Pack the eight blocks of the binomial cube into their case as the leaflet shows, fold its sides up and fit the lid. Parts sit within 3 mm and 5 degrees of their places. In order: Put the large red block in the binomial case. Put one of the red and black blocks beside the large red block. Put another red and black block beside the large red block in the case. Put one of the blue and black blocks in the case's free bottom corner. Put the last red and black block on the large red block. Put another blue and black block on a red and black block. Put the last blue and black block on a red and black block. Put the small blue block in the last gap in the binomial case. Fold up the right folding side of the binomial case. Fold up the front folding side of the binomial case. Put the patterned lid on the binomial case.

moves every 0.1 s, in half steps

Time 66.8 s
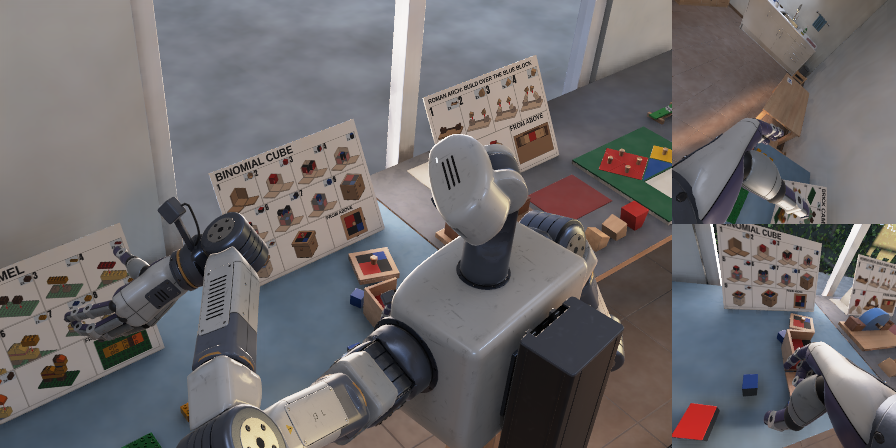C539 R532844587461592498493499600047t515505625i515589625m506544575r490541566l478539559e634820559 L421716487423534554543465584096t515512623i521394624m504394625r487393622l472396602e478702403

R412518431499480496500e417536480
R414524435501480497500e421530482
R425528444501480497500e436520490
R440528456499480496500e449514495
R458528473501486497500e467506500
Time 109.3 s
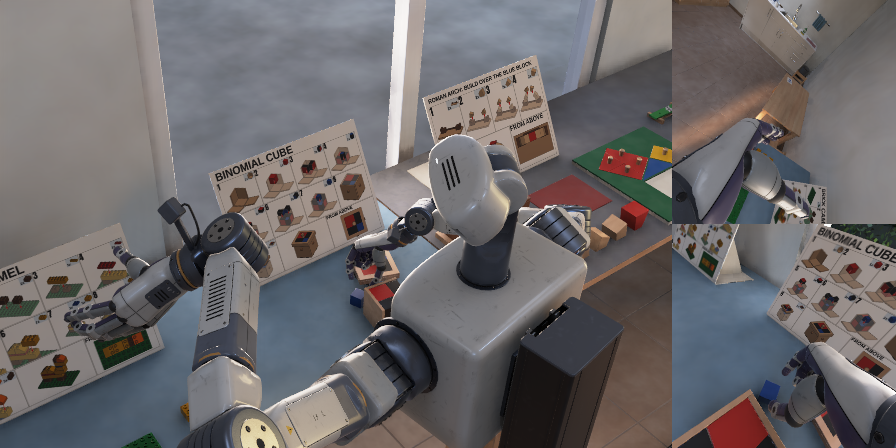C539 R522853641482594471414500552026t515519624i515575625m506544574r490540566l478539559e626789612 L421716487423534554543465583096t515512623i521394624m504394625r487393622l472396602e478703403

R499536498
R499544496500498500500
R498538497
R499530498
R498520497
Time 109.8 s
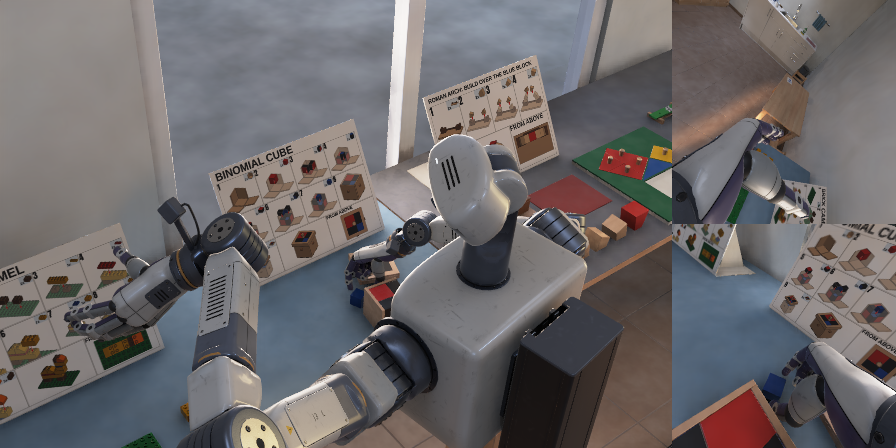C539 R522862640482594471414500551026t515519624i515575625m506544574r490540566l478539559e623793611 L421716487423534554543465583096t515512623i521394624m504394625r487393622l472396602e478703403

R502510499
hold
hold
hold
Rt500505500i500496500
hold
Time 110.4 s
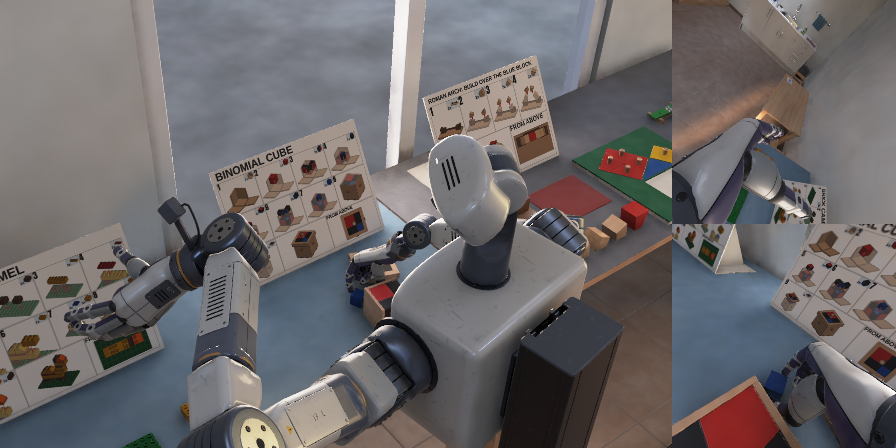C539 R522863640482594471414500551023t515521624i515574625m506544574r490540566l478539559e623793610 L421716487423534554543465583096t515512623i521394624m504394625r487393622l472396602e478703403

Rt500505500
Rt500504500i500497500
Rt500504500i500497500
Ri500497500
Rt500504500i500497500
Rt500504500i500496500
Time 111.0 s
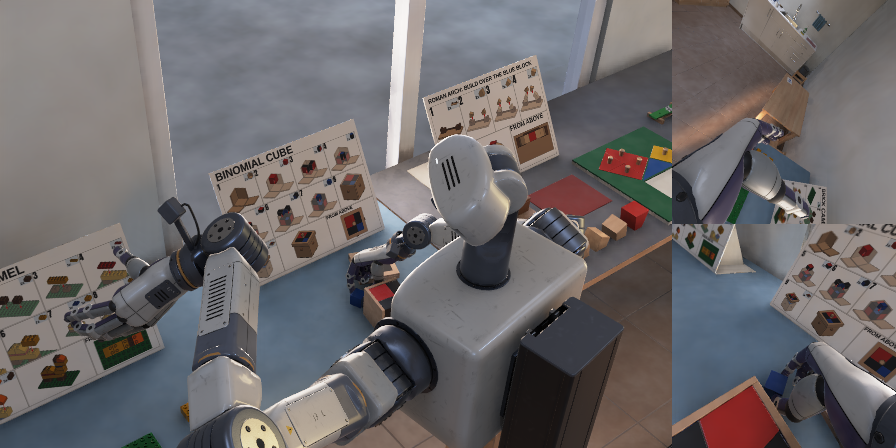C539 R522863640482594471414500551015t515526624i515570625m506543574r490540566l478539559e623793610 L421716487423534554543465583096t515512623i521394624m504394625r487393622l472396602e478703403

R498498501500502500500t500502500i500498500
R498490504500516500500t501508498i501492499m500500498r500500498l501500499
R499478506500530500500t501515495i502486496m500500497r500500497l501500497
R499464506500538500500t501516495i502484496m500500497
R501452504500540500500t501517495i502482495m500500497r500500497
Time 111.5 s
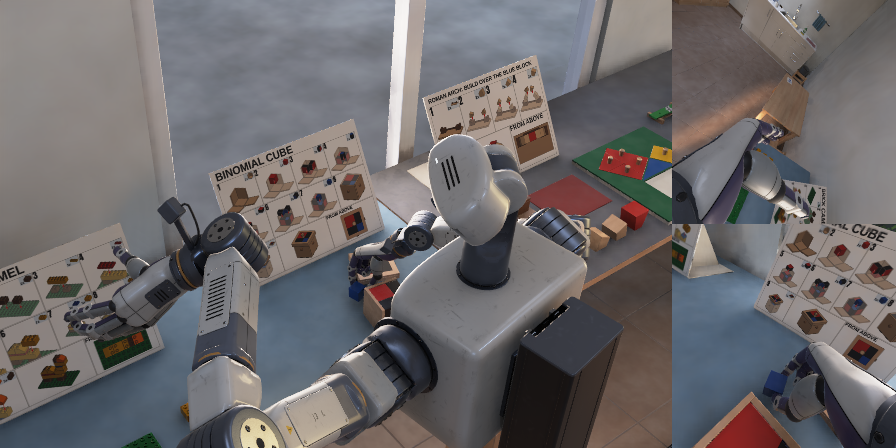C539 R522858642477594475426500568012t515529624i515568625m507544571r490540563l479539557e626793610 L421716487423534554543465583096t515512623i521394624m504394625r487393622l472396602e478703403

R502448503500540500500m500500497r500500497l501500498
R508448502500540500500m500500497l501501498
R512450497500540500500m500500497r500500497l501501498
R519450492500540500500m500500497l500500498
R523454485500540500500m500500497r500501497l500500498
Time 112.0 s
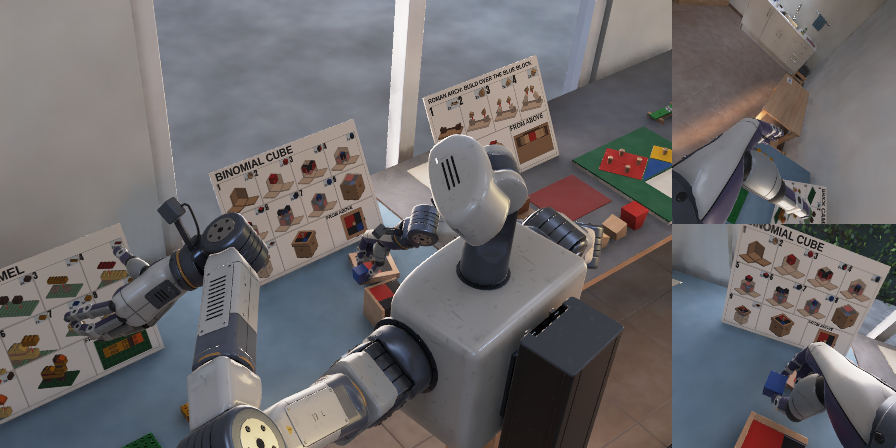C539 R525845641469594485454500589012t515529624i515568625m507544567r490540559l479540554e631795606 L421716487423534554543465583096t515512623i521394624m504394625r487393622l472396602e478703403

R528458481500540500500
R532464476500540500500m500500497r500501498l500501498
R535470472499538498500
R537476469499538498500
R536480467497538499500m500501499r499501499l500501499e508512480
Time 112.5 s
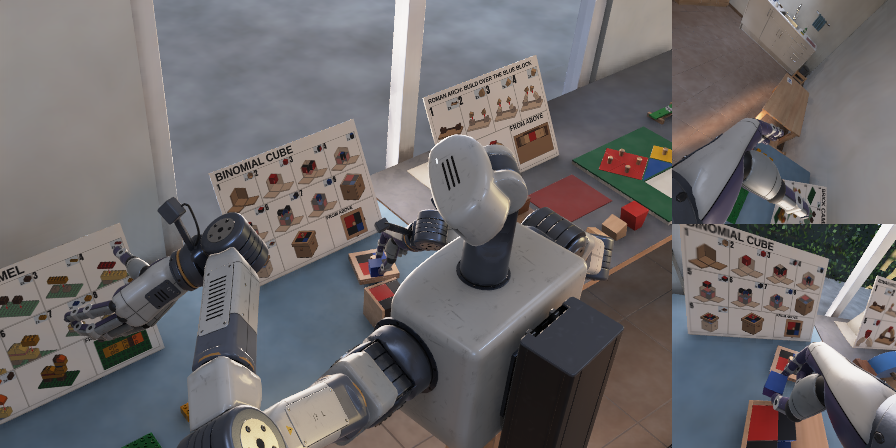C539 R533836635466594496488499599012t515529624i515568625m507544563r490541557l479541552e635798600 L421716487423534554543465583096t515512623i521394624m504394625r487393622l472396602e478703403

R538484463497540499500e506516479
R538488463499540498500
R540496462499538498500r500502499
R540500462499538498500
R538504460499538498500
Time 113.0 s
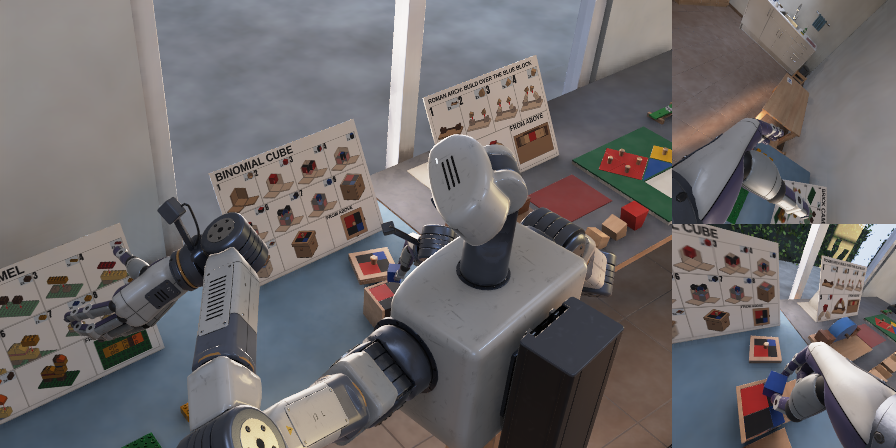C539 R544834627466594508523500597013t515529624i515568625m507545563r490543556l478542551e636803593 L421716487423534554543465583096t515512623i521394624m504394625r487393622l472396602e478703403

R538508460499540498500
R536518460499540498500
R532524462499538498500e486532464
R526534466499538498500e480532463
R517540475499540498500e472534461
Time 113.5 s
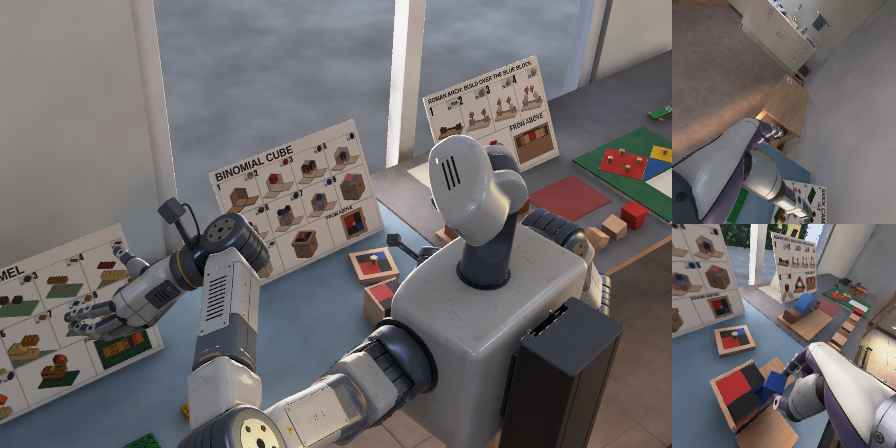C539 R552839618471594519555500584013t515529624i515568625m507545563r490543556l478542551e634811584 L421716487423534554543465583096t515512623i521394624m504394625r487393622l472396602e478703403

R506544484499540498500e460538462
R494540492500538500500e453536469
R490530499500526500500e461526480
R491518504500514500500
R497510502
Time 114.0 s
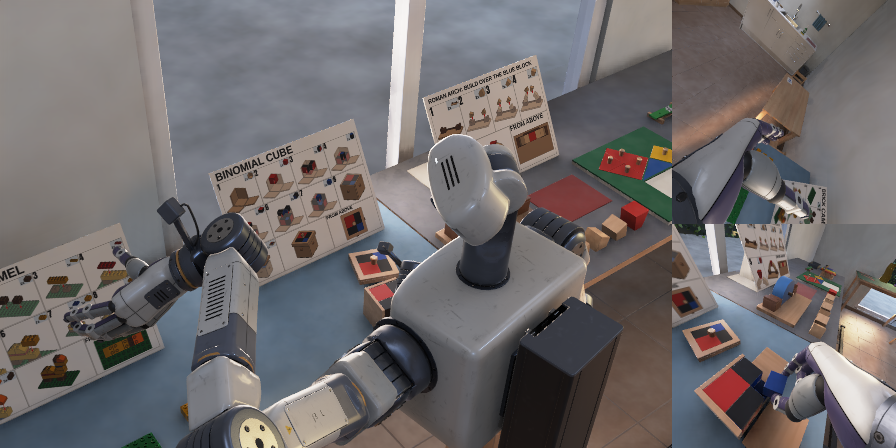C539 R551846617476594525573500568013t515529624i515568625m507545563r490543556l478542551e624818577 L421716487423534554543465583096t515512623i521394624m504394625r487393622l472396602e478703403

hold
hold
hold
hold
R497504502
R495510503
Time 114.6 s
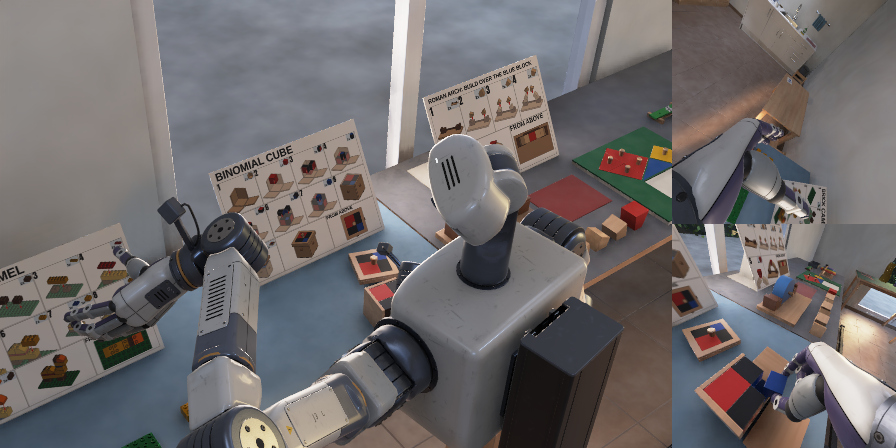C539 R551847617476594525573500568013t515529624i515568625m507545563r490543556l478542551e624818577 L421716487423534554543465583096t515512623i521394624m504394625r487393622l472396602e478703403

R495512503
R495512503
R495510503501500497500
R497508502
R498504501
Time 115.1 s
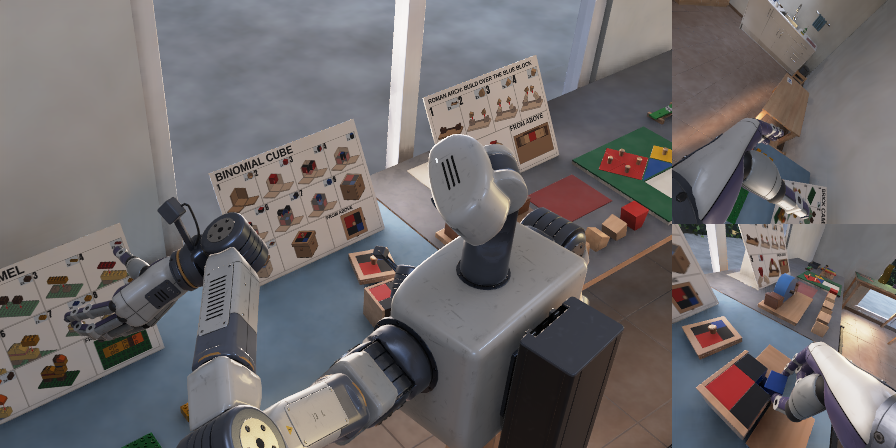C539 R550850618478594525573499568013t515529624i515568625m507545563r490543556l478542551e623819577 L421716487423534554543465583096t515512623i521394624m504394625r487393622l472396602e478703403

R498502501
hold
hold
Rt500508498i501491498
R500502500t501500500i500499500
Rt500498500i500502500
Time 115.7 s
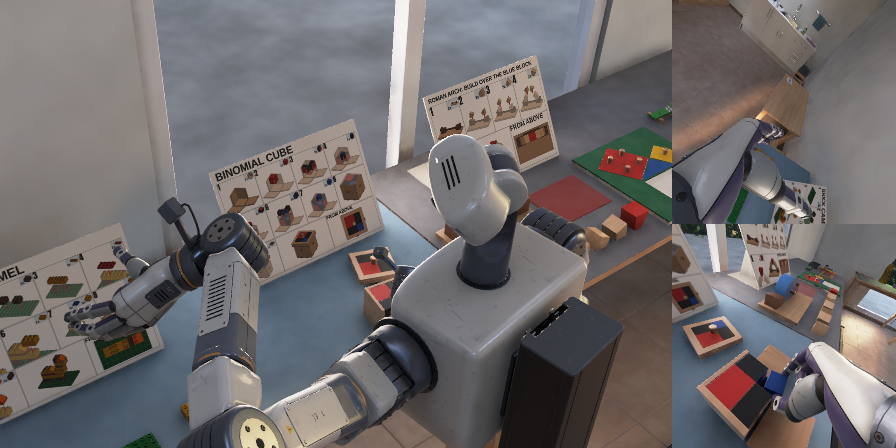C539 R550850618478594525573499568015t515527624i515569625m507545563r490543556l478542551e623819576 L421716487423534554543465583096t515512623i521394624m504394625r487393622l472396602e478703403

R503502498t500496500i500504500
R506500494
R509496489
R513494484t500497500m500499505r500499502l500499501
R515494483m500499506r500498506l501498505
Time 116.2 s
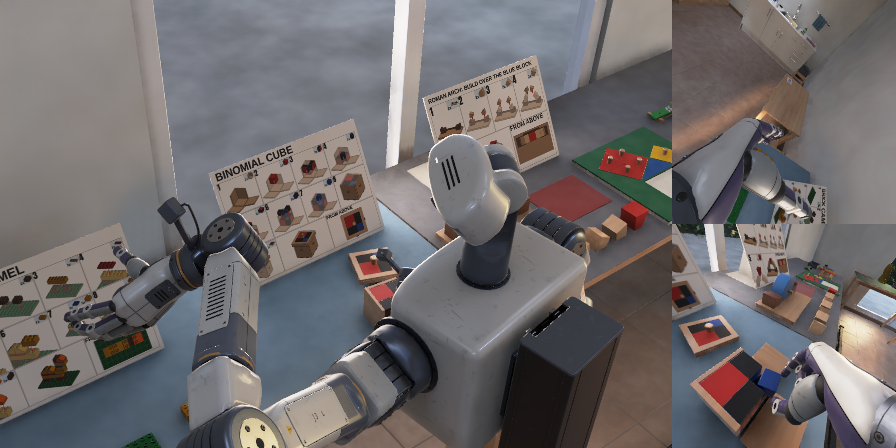C539 R552850616478594525573499568020t515523624i515572625m507544563r490543556l478541551e624819575 L421716487423534554543465583096t515512623i521394624m504394625r487393622l472396602e478703403

R512498490m500500506r500498504l500499504
R505500497m499500506r500499507l500499503
Rm499500506r500499505l501498503
Rm500499504r500499505l501498503
Rm500500502r500500502
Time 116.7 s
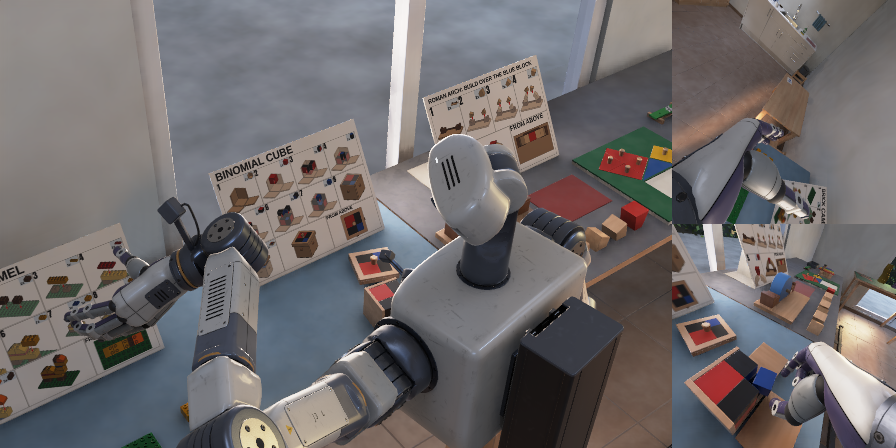C539 R553849615478594525573499568021t515522624i515573625m506543573r490540565l479538558e626819575 L421716487423534554543465583096t515512623i521394624m504394625r487393622l472396602e478703403

R503500501501492502500t501510500i501489500r500500501l500501502
R509502503502478503500t501508499i501492499
R513504506503468505500t500503500i500497500e564462520
R513504508504464507500t500503500i500496500l500500501e568454527
R511504509504464507500i500498501m500500501
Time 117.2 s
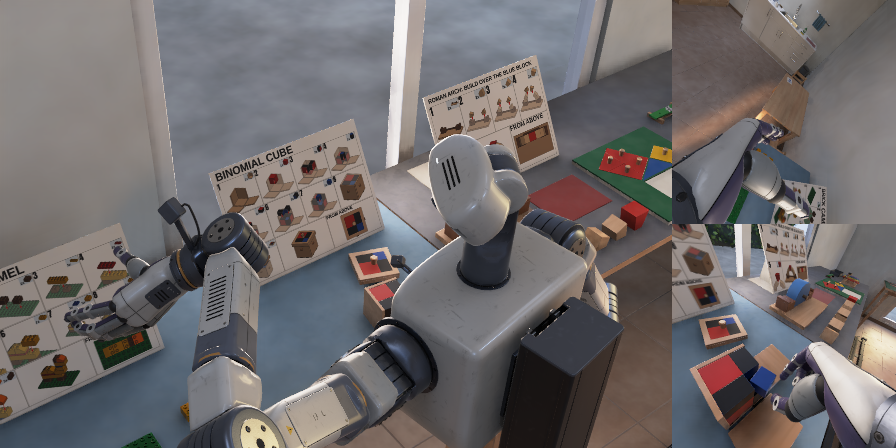C539 R555850616469593522556499583010t515529624i515565625m506543574r490540566l479539559e636812578 L421716487423534554543465583096t515512623i521394624m504394625r487393622l472396602e478703403

R509504511502462506500i500496500
R508504512502462506500t500504499i500495499
R506506513503462508500t501516495i502483494m500500498r500500498l500501498
R505506511503464508500t500503499i501496499m500501500r500500499l501500500
R503506512502464506500t501509497i502491497m500500498r500500498l501500498
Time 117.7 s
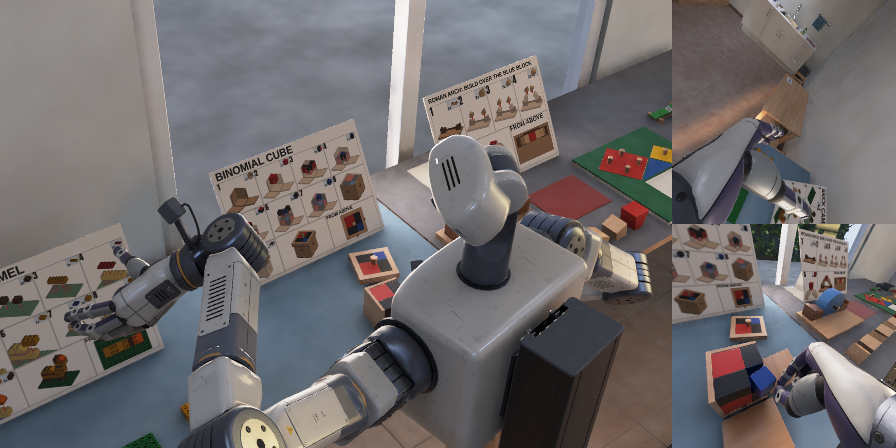C539 R556851618458590512526500596000t516539622i517554623m506544574r490540565l479539559e651798584 L421716487423534554543465583096t515512623i521394624m504394625r487393622l472396602e478703403

R499506513500462507500t499495502i499505502m500500501r500500501l500500501e533432538
R493504512500462507500t500504499i500497499m500500498r500500499l500500499e524434539
R488502508499474506500t499493503i498508503m500500501r500500502l500500501
R485500503499496503500i499507502r500500501
R481500500501516502500
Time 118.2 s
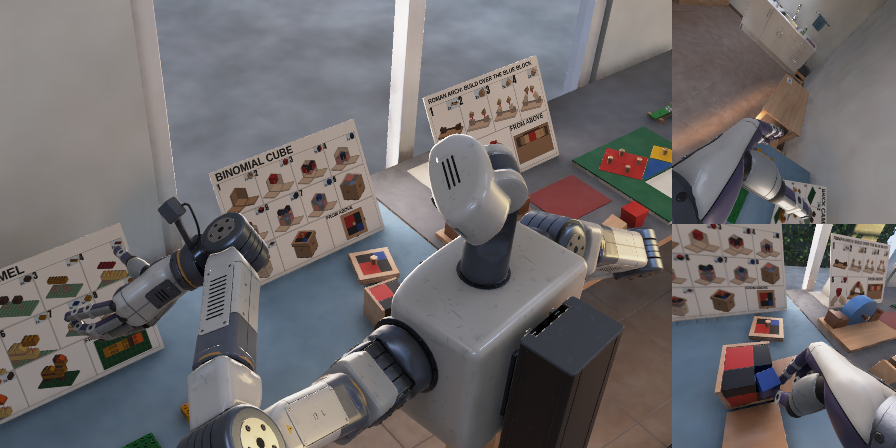C539 R553852620453588503508500600003t515534624i516560625m506543574r490540566l479539559e655788591 L421716487423534554543465583096t515512623i521394624m504394625r487393622l472396602e478703403

R482500498500530500500
R484500498500532500500
R487500499500526500500
R493500500500518500500
hold
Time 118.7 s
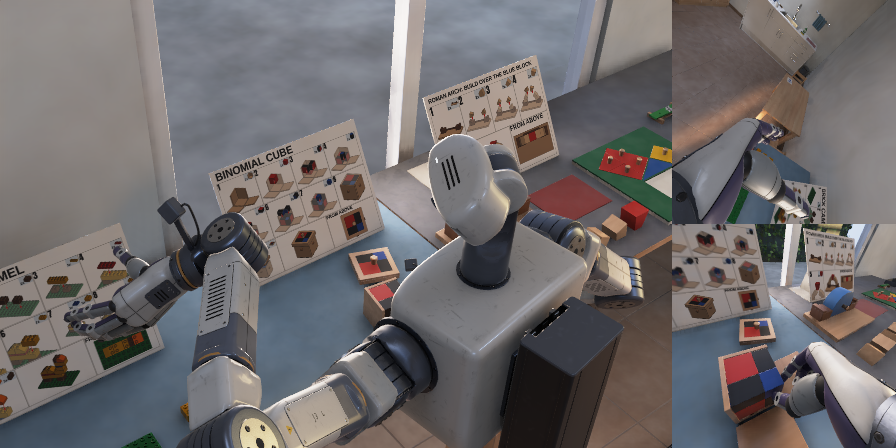C539 R550852620455588513529501596005t515532625i516562625m506544574r490540566l479539559e648801584 L421716487423534554543465583096t515512623i521394624m504394625r487393622l472396602e478703403

hold
hold
R517496508502486503500
R536494515503472508500
R547496524502466511500e567386544
R545500532501466512500
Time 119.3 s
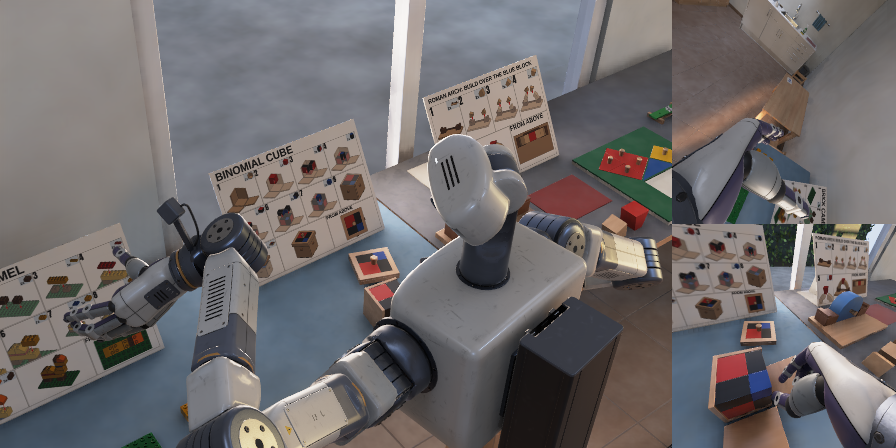C539 R556851623450586507515500599005t515532625i516561625m506544574r490540566l479539559e656788588 L421716487423534554543465583096t515512623i521394624m504394625r487393622l472396602e478703403

R543506539501466512500
R539510541501466512500
R536512541501464512500
R534514540499464510500
R533520543498466511500
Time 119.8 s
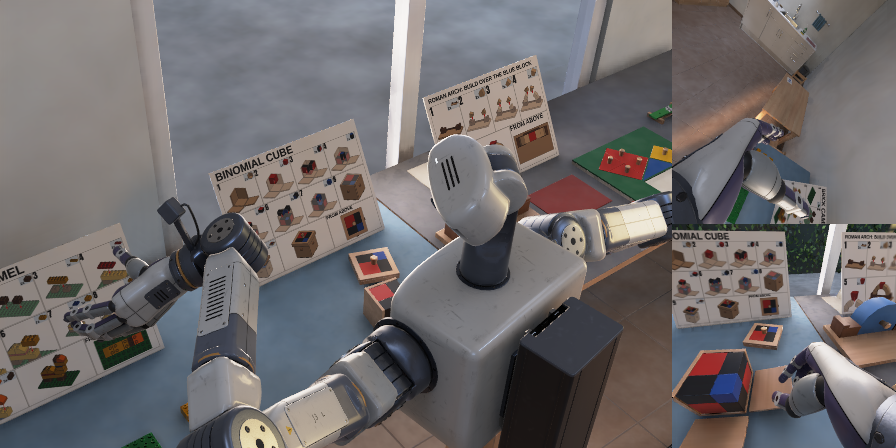C539 R564853631442581493487500599005t515532625i516561625m506544574r490540566l479539559e663768595 L421716487423534554543465583096t515512623i521394624m504394625r487393622l472396602e478703403

R531524544498466511500
R525530538497466509500
R518534534497466509500
R507534522496474508500
R499528510499482506500
